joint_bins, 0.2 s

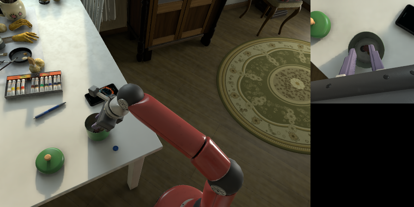R joints -26 6 3 74 12 71 156, 495 291 91, 32 40 -86, 79 -62 0, 28. Torso joints 130. Camera 111 359 765, 45 -36 -82, -47 -88 13

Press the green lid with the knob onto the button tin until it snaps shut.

118 135 135 112 126 131 135 85 128
